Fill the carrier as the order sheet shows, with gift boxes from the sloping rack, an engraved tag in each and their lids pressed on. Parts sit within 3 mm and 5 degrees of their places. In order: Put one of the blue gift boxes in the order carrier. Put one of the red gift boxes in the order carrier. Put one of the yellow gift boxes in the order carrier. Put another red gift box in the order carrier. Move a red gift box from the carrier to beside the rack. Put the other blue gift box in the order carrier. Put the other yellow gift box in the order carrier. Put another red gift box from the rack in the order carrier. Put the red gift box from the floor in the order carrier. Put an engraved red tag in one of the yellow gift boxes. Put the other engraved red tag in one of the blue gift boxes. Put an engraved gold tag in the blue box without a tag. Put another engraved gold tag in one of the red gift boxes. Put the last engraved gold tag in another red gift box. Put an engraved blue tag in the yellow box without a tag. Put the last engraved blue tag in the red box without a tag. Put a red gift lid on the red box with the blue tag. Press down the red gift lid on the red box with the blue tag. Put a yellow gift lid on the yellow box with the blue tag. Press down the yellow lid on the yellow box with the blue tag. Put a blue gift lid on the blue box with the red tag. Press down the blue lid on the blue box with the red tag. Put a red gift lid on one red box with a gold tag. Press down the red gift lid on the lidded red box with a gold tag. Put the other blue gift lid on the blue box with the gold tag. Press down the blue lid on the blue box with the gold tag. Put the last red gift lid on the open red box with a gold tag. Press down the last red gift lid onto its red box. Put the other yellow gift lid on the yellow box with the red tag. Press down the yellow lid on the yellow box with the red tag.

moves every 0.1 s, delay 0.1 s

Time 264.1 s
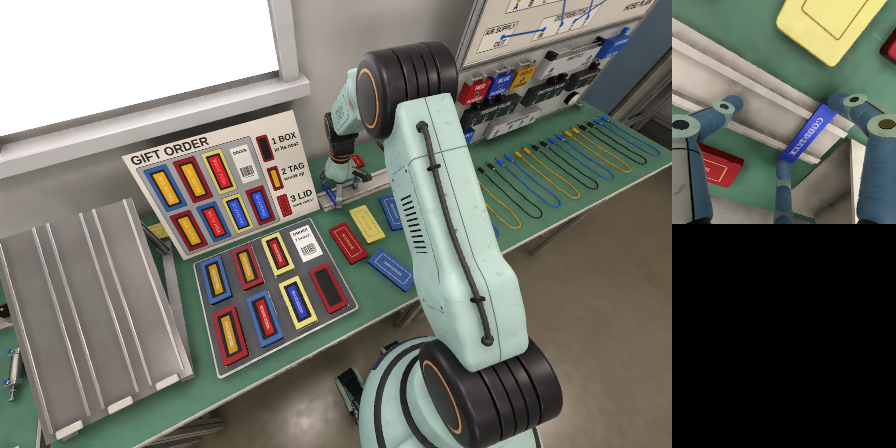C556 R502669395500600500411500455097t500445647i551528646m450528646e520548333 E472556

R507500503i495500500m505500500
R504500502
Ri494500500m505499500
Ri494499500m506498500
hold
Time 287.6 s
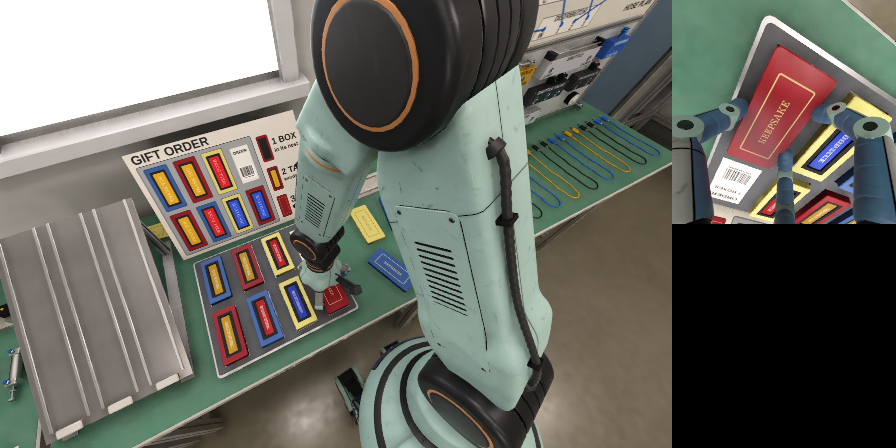C556 R490665313500600500410500457068t500452647i533520646m467521646e511520296 E472556

R500503500
hold
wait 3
R500501500
R501502500
R501502500
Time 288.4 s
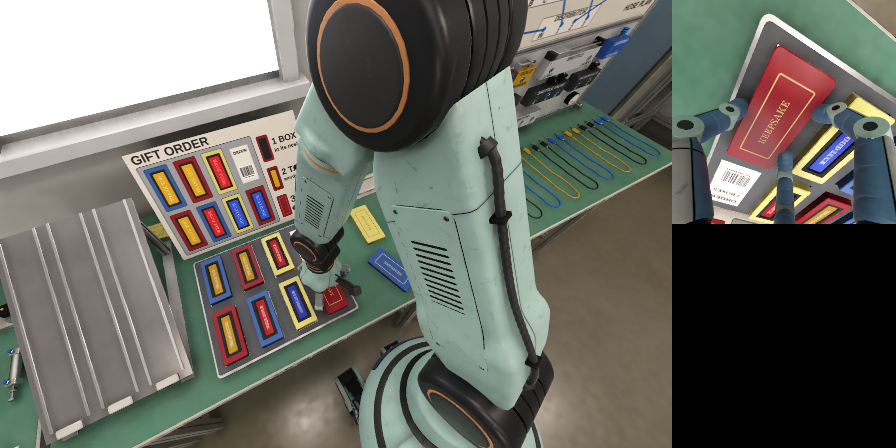C556 R490666313500600500410500457068t500452647i533520646m467521646e510520297 E472556

hold
R500501500
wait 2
R500502500
R500503500
hold
R500503500
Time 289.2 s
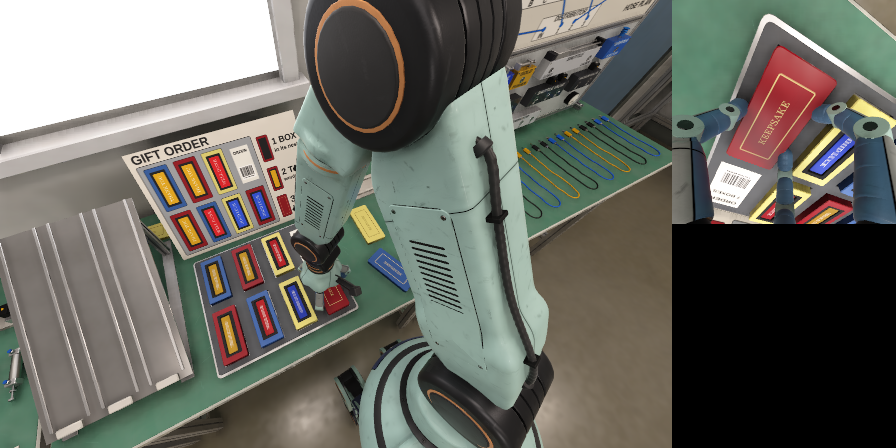C556 R490667313500600501410500457068t500452647i533520646m467521646e509521297 E472556

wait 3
R500501500
hold
R500501500t500511498i499496499m502495499
R500500500t500504500i500498500m500498500
Rt500499500i501500500m499500500
Rt500497500i503501500m497501500
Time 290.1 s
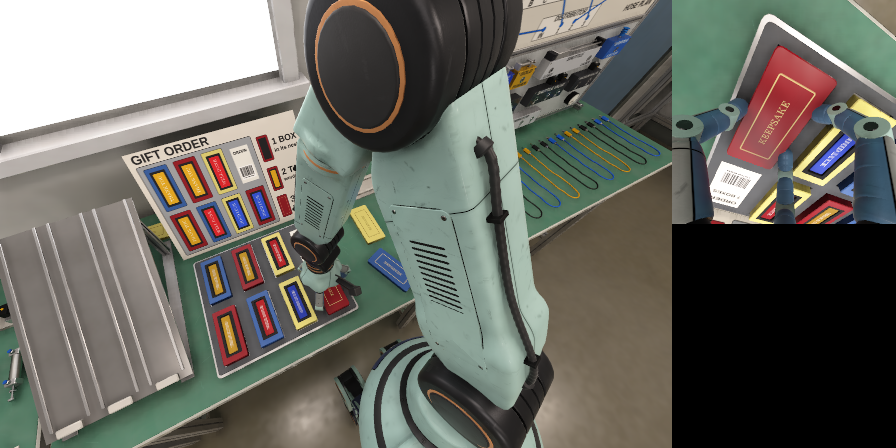C556 R490667313500600501410500457068t500451647i533521646m467521646e510521297 E472556

Rt500495500i505502500m495502500
Rt500490500i515507500m485507500
Rt500493500m487506500
Rt500499500i509504501m491504500
Rt500504500m497501500
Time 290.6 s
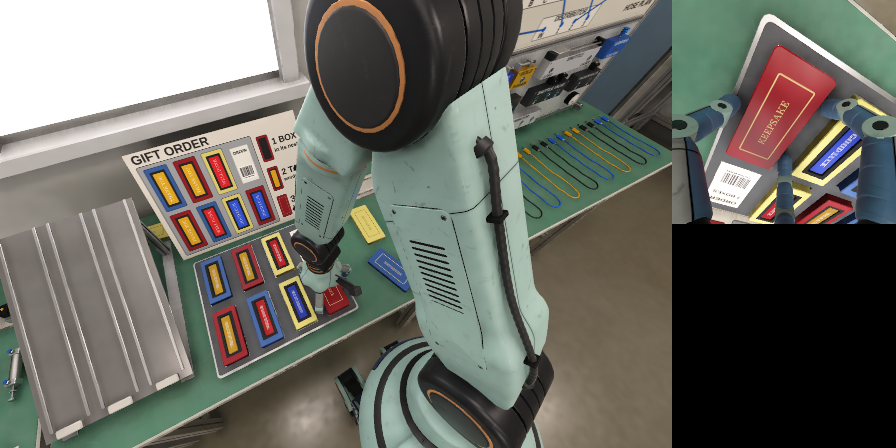C556 R490667313500600500410500457092t500442647i544526646m456527647e510521297 E472556

hold
hold
R500497501
R500493501
R501490500
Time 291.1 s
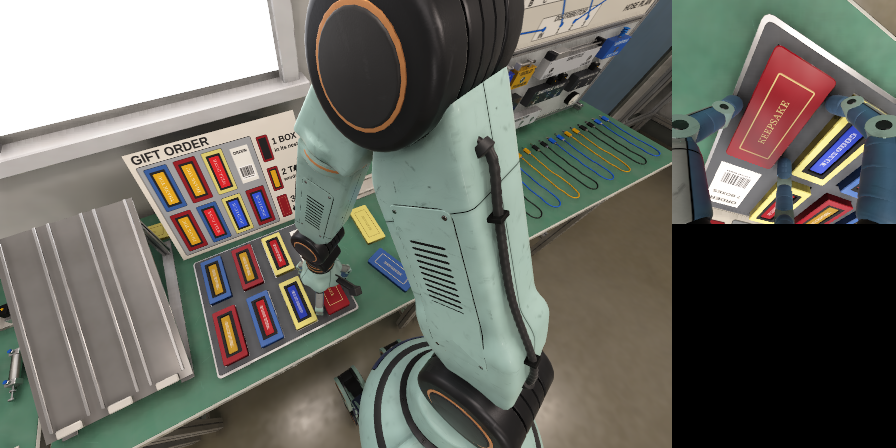C556 R490666313500600500410500457094t500445647i547528647m453528646e510520297 E472556

R501489499t500506500i495497500m504497500
R501492500t500510500i491495500
R502497501t500511500i490494500m509494500
R502499502t500512500i490494500m510494500
R503500501t500512500i490494500m510494500
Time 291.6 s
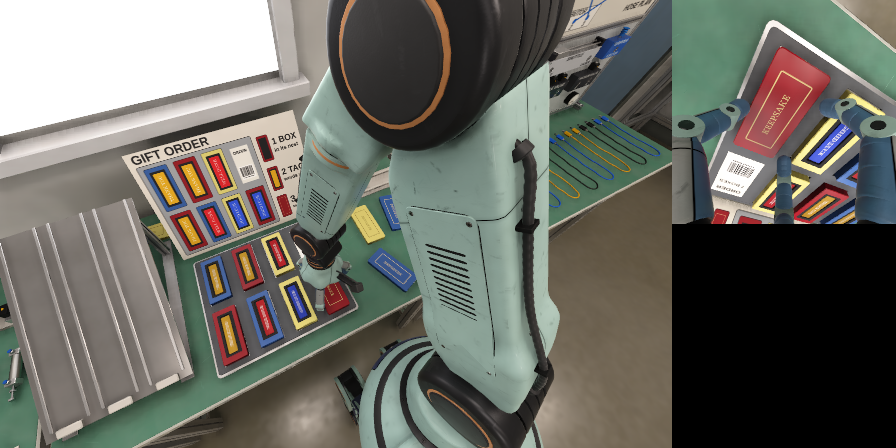C556 R491662313500600500410500457078t500454647i540524647m457525646e513517294 E472556

R503500501t500512500i489494500m510494500
R503500501t500513500i489493500m510494500
R503500502t500513500i489493500m510494500
R503500502t500506500i495497500m504498500
R502500501t500506500i494497500m504498500
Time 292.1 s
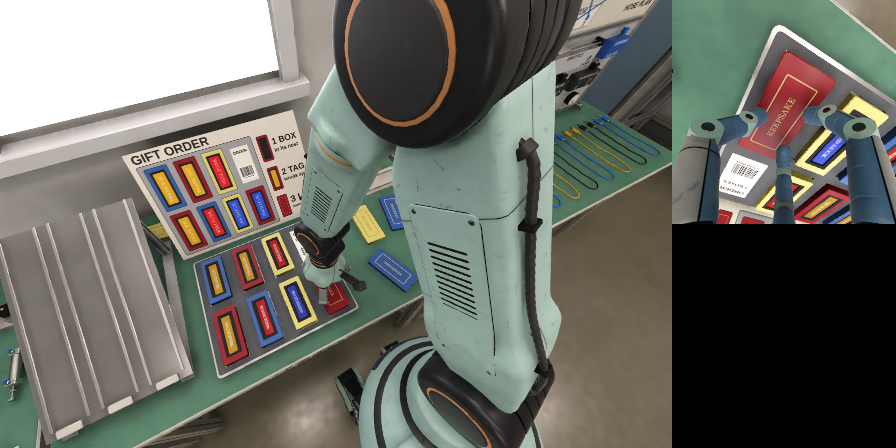C556 R492662314500600500410500457042t500474647i525514647m472516647e514517294 E472556

R502500501t500506500i495497500m504498500
Ri495497500
Rt500506500i494497500m504498500
R500501500t500506500i494497500m504498500
R500503500t500506500i494497499m504497500
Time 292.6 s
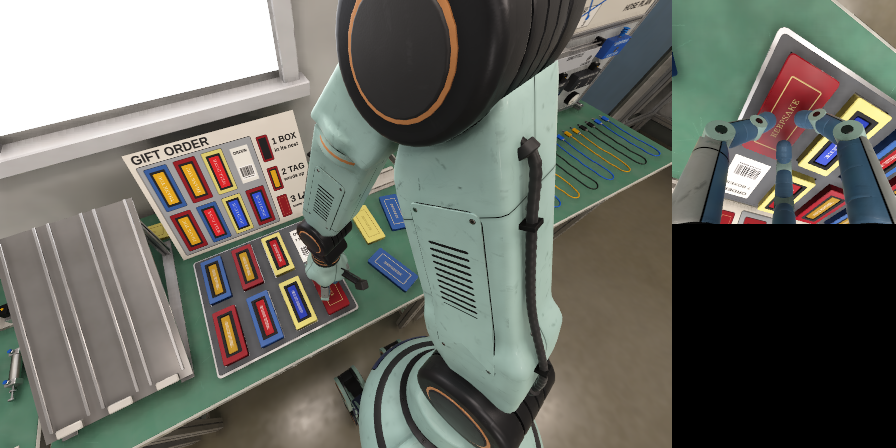C556 R493662314500600500410500457026t500483647i517510647m478513647e515517294 E472556

R500505500t500506500i494496499m504497500
R500505500t500506500i495497500m504497500
R500504500t500506500i496497500m505498500
R500503500t500505500i496497500m505498500
R500504500i496497500m505498500
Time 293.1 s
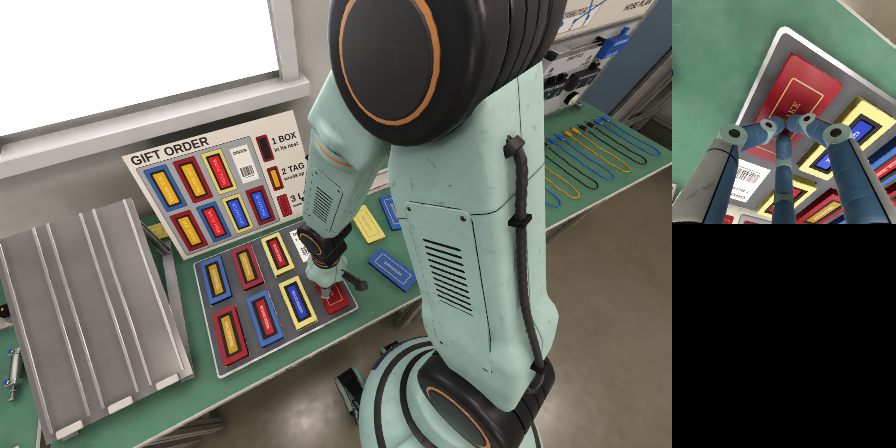C556 R493664314500600500410500457008t500493647i509505647m484509647e513518296 E472556

R500505501i496497500m504497500
Ri496497500m504497500
Rm504497500
Rm505497500
Rm505497500
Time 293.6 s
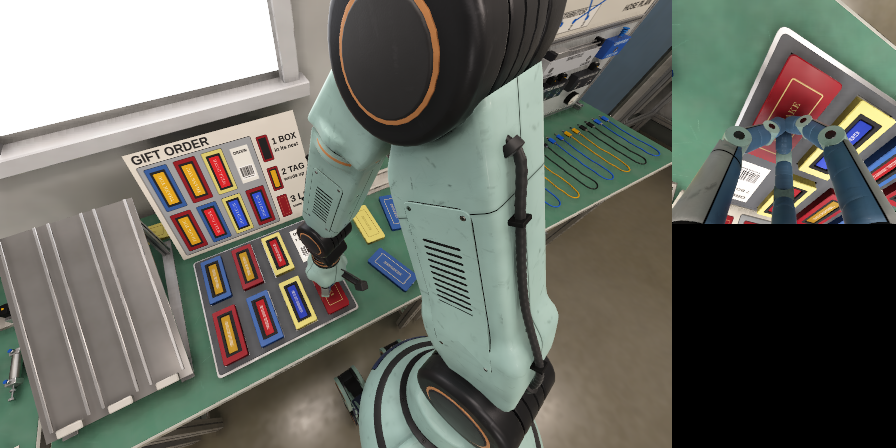C556 R493663315500600500410500457001t500495647i507504647m490506647e513518296 E472556

R500506501i499499499m506497499
R500507500t500506497i493496496m507496496
R500508500t500511494i486492492m512493492
R500509500t500515492i481489488m517490488
R500510500
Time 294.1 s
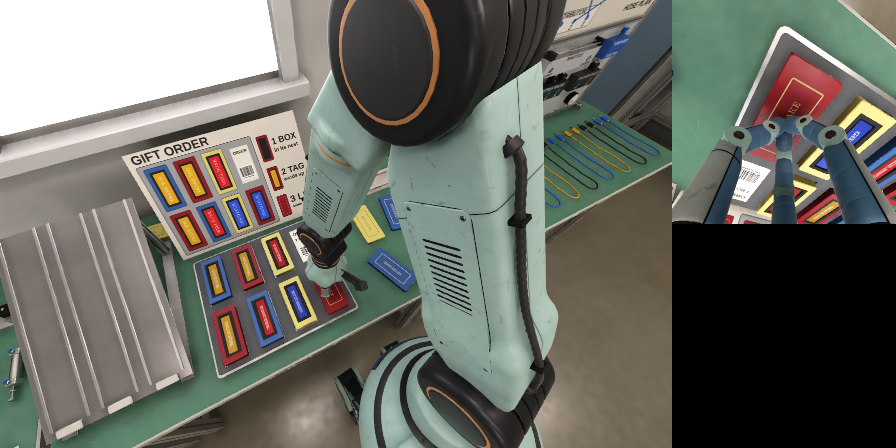C556 R493664315500600501410500457000t500495647i506504647m493504647e513518296 E472556

R500511500t500514492
hold
R500512500m516490489
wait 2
R500509500
R500506500
R500503500
R500500499i483489489
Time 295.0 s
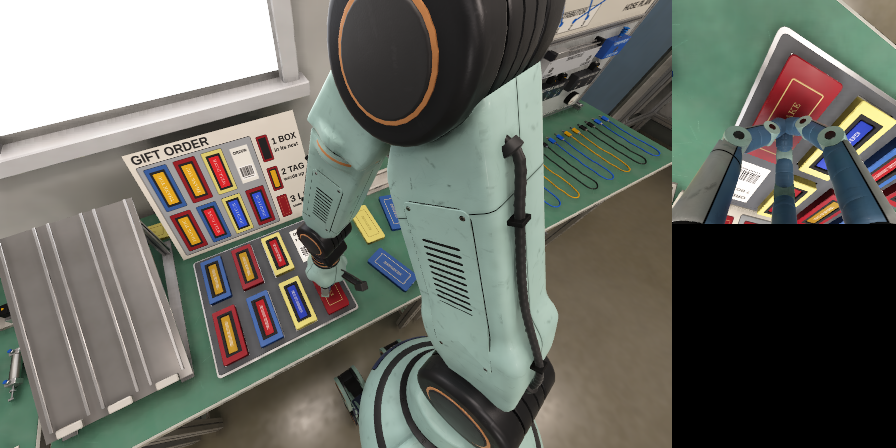C556 R493664315500600501410500457000t500495646i505504646m494504646e513518296 E472556

R499498499t500508495i488492492m511493492
R499497499t500500498i497498497m503498497
R498497499t500487500i514507500m487507500
R497498498t500494500i505502500m496502500
R497500498t500484501i513507501m487507501
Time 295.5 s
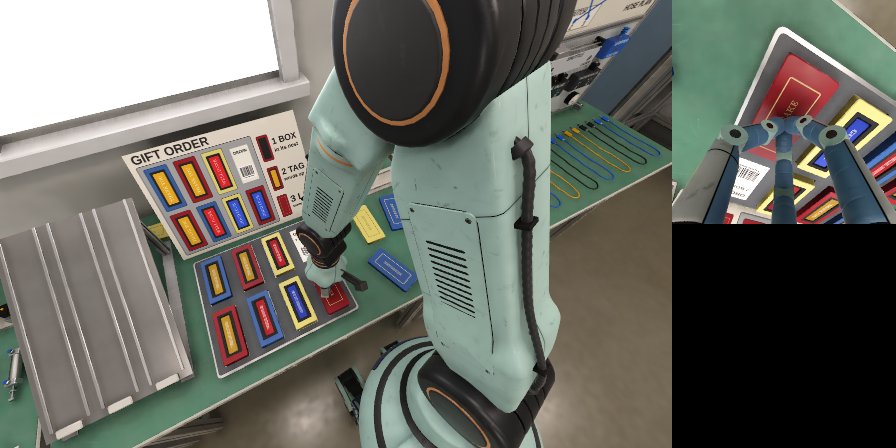C556 R493662314500600500410500457002t500491646i508505646m492505646e514518294 E472556

R497500499t500494500i505503500m496503501
R497500499t500484500i514508500m486508500
R497500498t500496500i504503500m496503500
R497501498t500486500i512507500m488507500
R497501498t500479500i519511500m481511500
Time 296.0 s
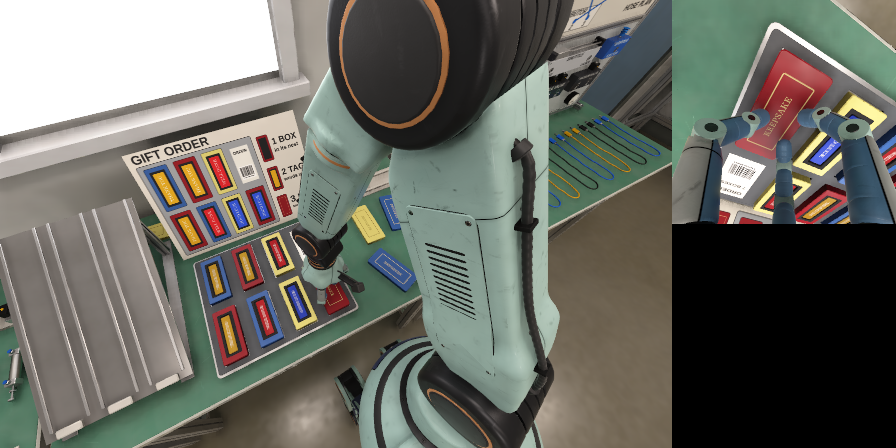C556 R491662313500600500410500457037t500473647i523513647m477513646e513518294 E472556

Rt500473500i524513500m477513500
hold
hold
hold
Rm498501500
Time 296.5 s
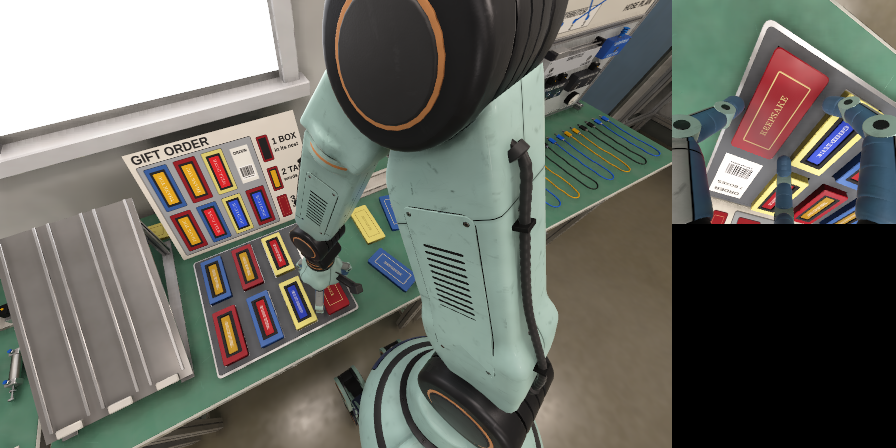C556 R490662313500600500410500457090t500446647i546526647m455526647e513518294 E472556

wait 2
R500502500
R500504500
R500506501
R500506501
R500506500
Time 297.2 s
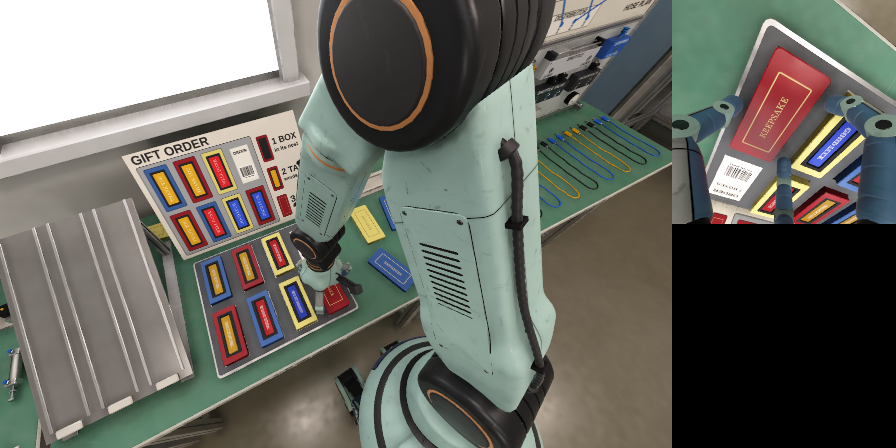C556 R490664313500600500410500457093t500445647i547527647m453527647e512519295 E472556

R500506500
R500504500
hold
hold
Rt500506500i495498500m505497500
Rt500512500i490495500m510494500
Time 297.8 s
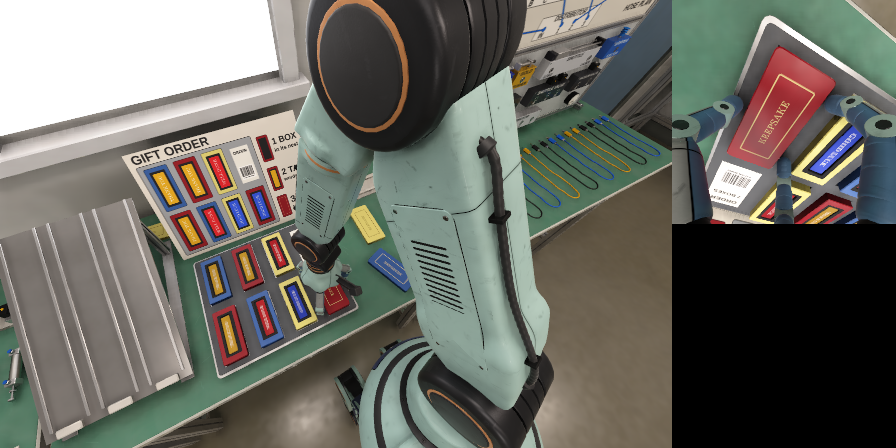C556 R490666313500600500410500457093t500445647i547527647m453527647e510520297 E472556

Rt500503500i498499500m502499500
Rt500503499i495497499m505497499
Rt500507498i491494498m510493498
Rt500513498i484490497m517490497
Rm513491498
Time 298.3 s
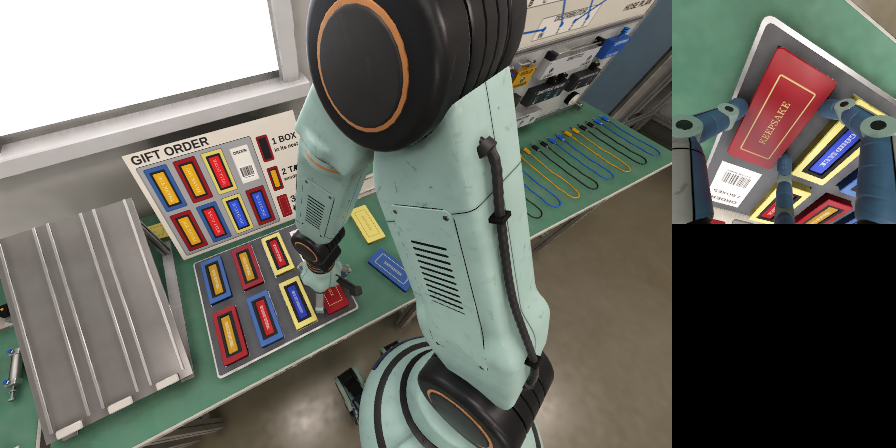C556 R490666313500600500410500457077t500451646i539523646m461524646e510520297 E472556

Rt500519497i487489497m512489497
Rt500521497i493489498m507489498
Rt500518498i497489499m504489499
Rt500515498i501489499m500489499
Rt500508500i507495501m493495501
Rt500508499
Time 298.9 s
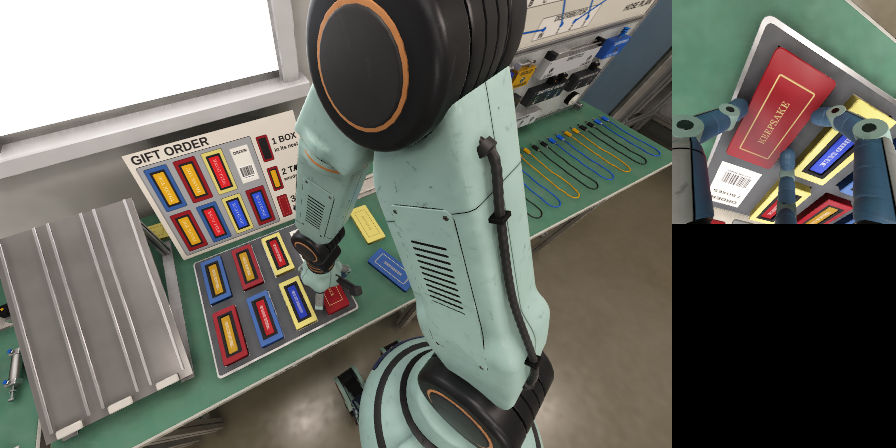C556 R490666313500600500410500457066t500452647i530522646m470522646e510520297 E472556

Rt500511499i504493500m496493500
Rt500518497i497489498m503489498
R500500500t500521496i492486497m508486497
R500498500m507486497
R500495500t500518497i495487498m504487498
R500494499i497488498m502488498
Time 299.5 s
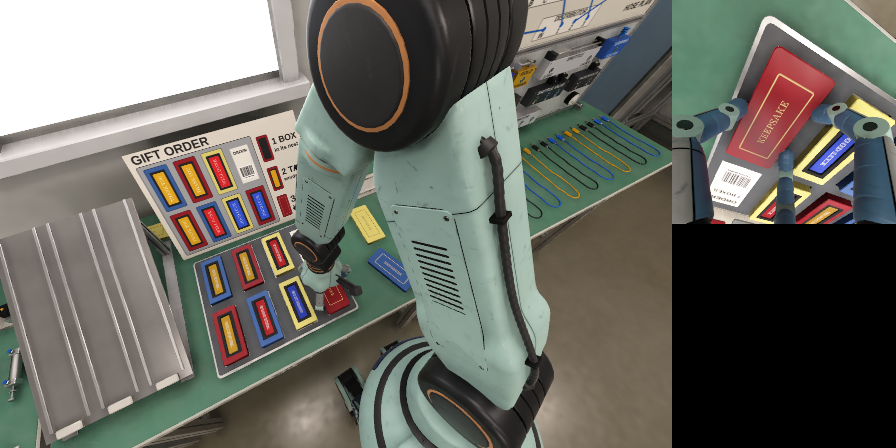C556 R490666313500600500410500457068t500451647i532521646m468521646e510520296 E472556

R500494499t500517497i499489498m501488498
R499494500
R500494500
Rt500519497i497487498m503487498
Rt500520497m504487498
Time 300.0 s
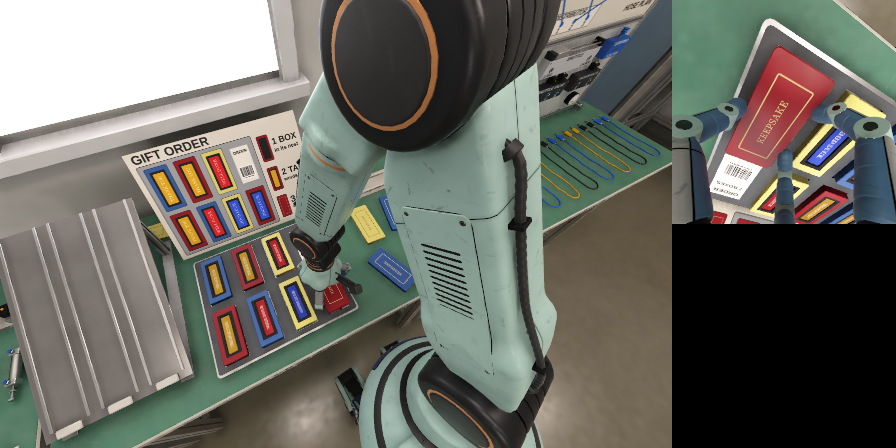C556 R490663313500600500410500457069t500450647i533521646m467520646e512518294 E472556

hold
Ri497487498
hold
R499501501500499500500
R499503501
R499504500
R500503499500499500500
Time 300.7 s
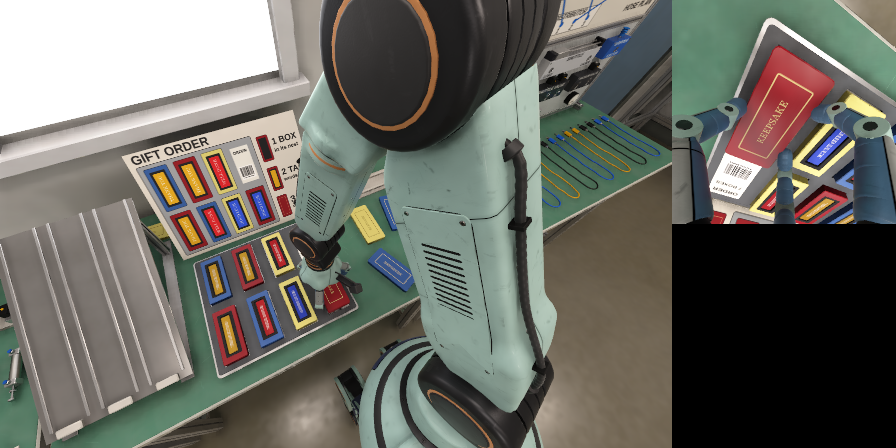C556 R490663313500600500410500456068t500450647i533520646m467520646e512518295 E472556

hold
R500501500
hold
hold
R500500500
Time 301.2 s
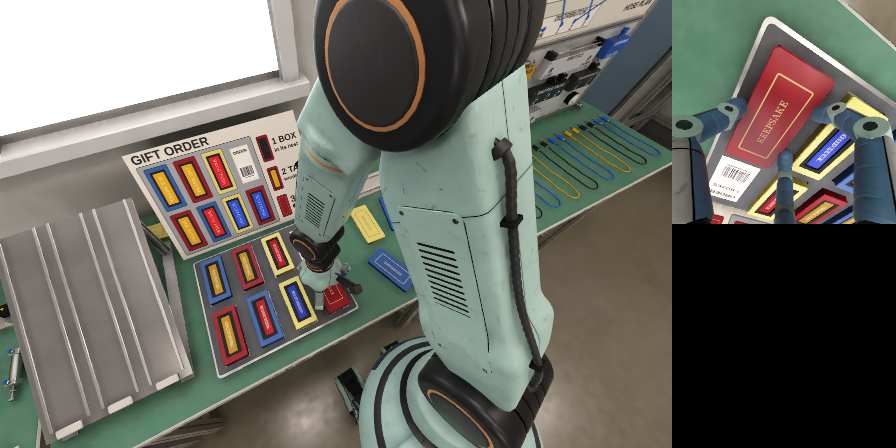C556 R490664313500600500411500455068t500450647i533520646m467520646e511519295 E472556

R500502499
R500503499
R500504500
R500503500
R500502500
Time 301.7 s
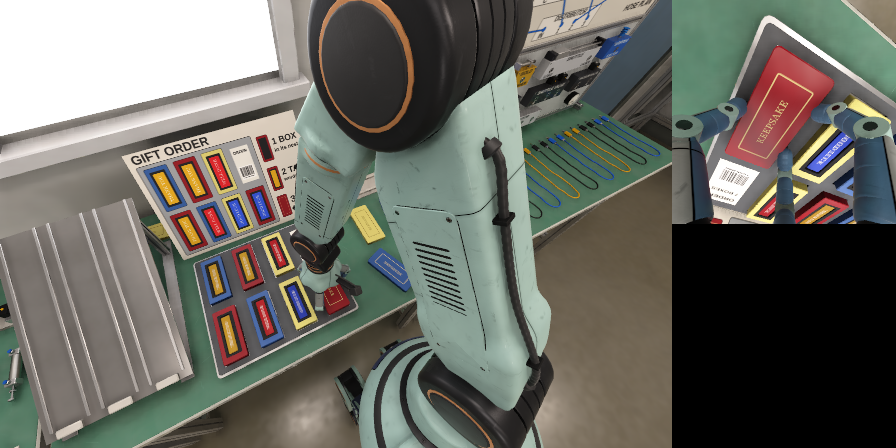C556 R490666312500600500411500455068t500450647i533520646m467520646e510520296 E472556

hold
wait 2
R500501500i488492496m512492496
Rt500515498i491494497m509494497
Rt500505500i498498500m502498500
Rt500498500i506499501m494500501
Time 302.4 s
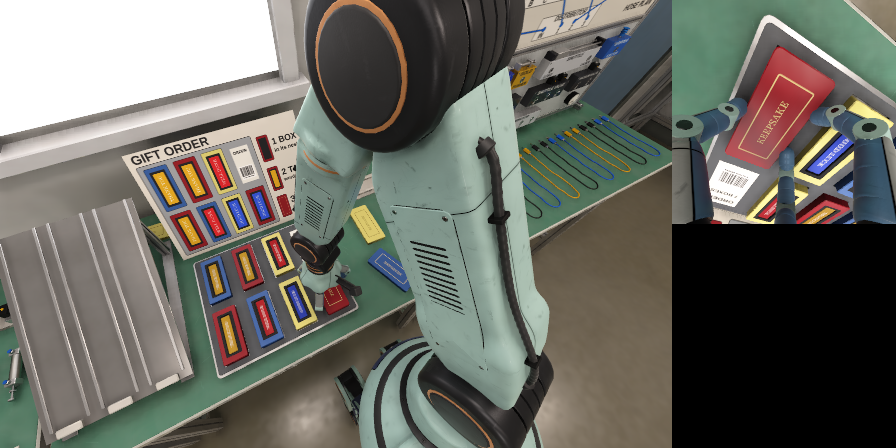C556 R490666312500600500411500455064t500451647i528521645m472521645e510520297 E472556

R500500500t500496500i507501501m492501501
Rt500495500i508501501m492501501
Rt500491500i516506501m483506501
Rt500495500i513505500m487505500
Rt500501500i509504500
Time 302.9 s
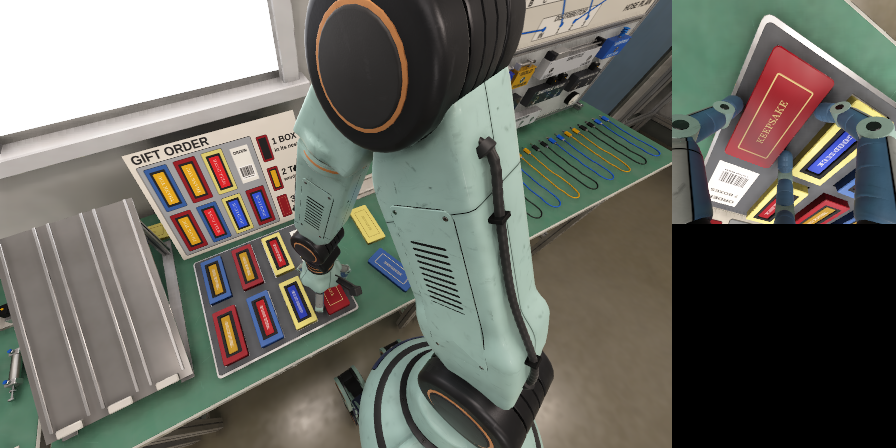C556 R490666313500600500411500455081t500444647i538524647m462523647e510520297 E472556

Rt500505500i503501500m498501500
hold
hold
R500496500
R500491500
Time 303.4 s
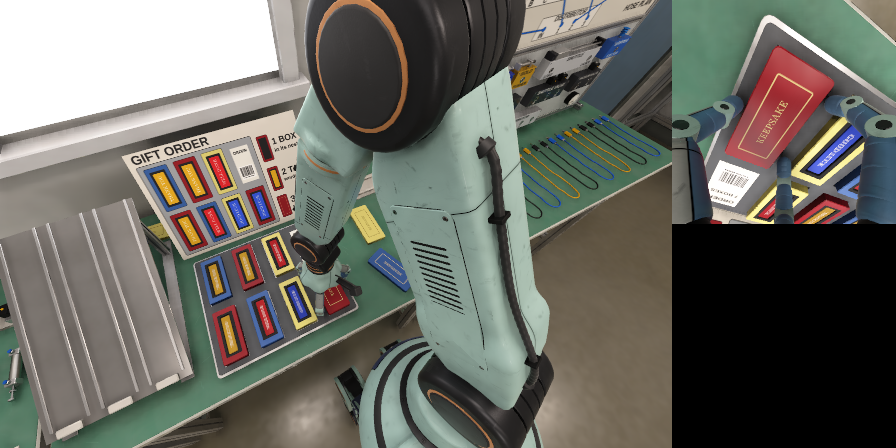C556 R490666312500600500411500455092t500446647i547527647m453527647e510520297 E472556

R502486503
R504484508
R510489518500501500500
R516496529
R521500537
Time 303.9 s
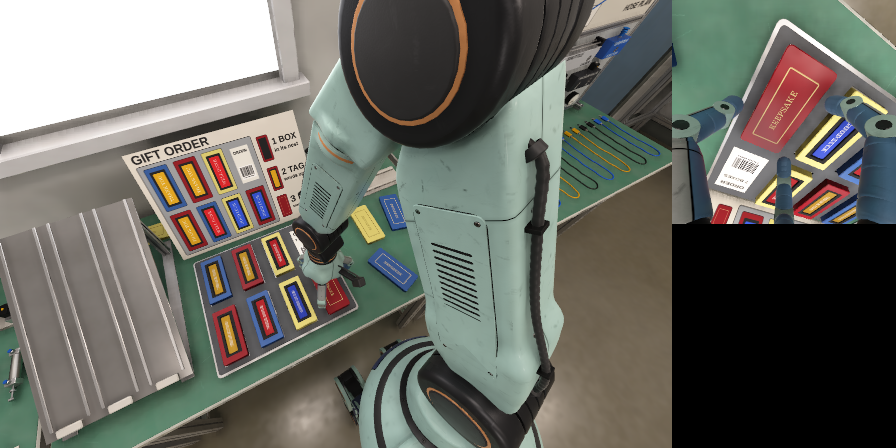C556 R492660317499600500410500456092t500446647i547527647m453527647e516517294 E472556

R524501541
R524501542500501499500
R524500543
R524500543501501499500
R525500544m499500500
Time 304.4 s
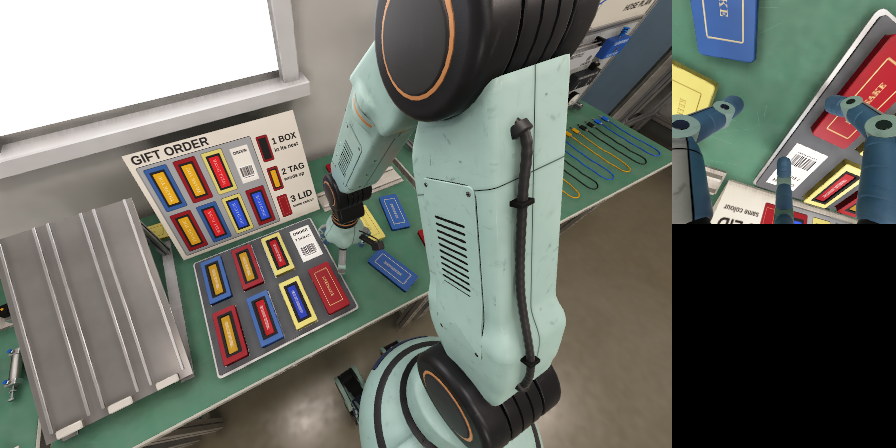C556 R504660338499600499410499457092t500446647i547527647m453527647e521520303 E472556

R523500542501501500500
R521501540
R518502533500501499500
R514504525
R508508516
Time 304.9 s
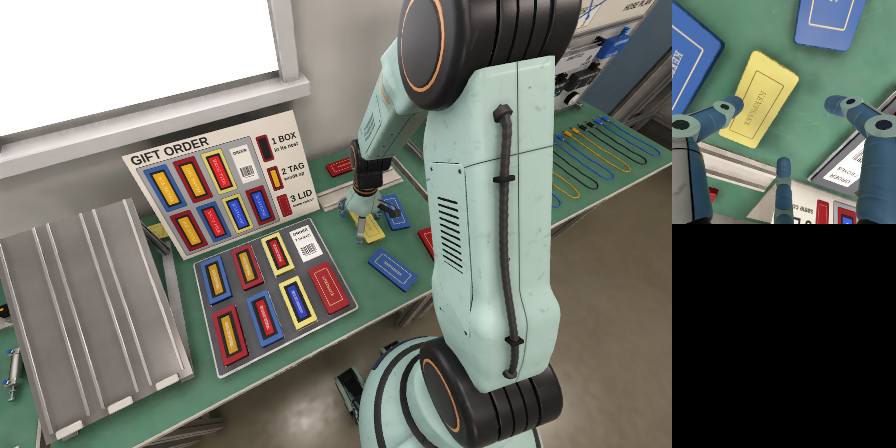C556 R516660360499600499409499458092t500446647i547527647m453527647e527525313 E472556

R503512508
R501513503
R500510500
R500505499
R500502499
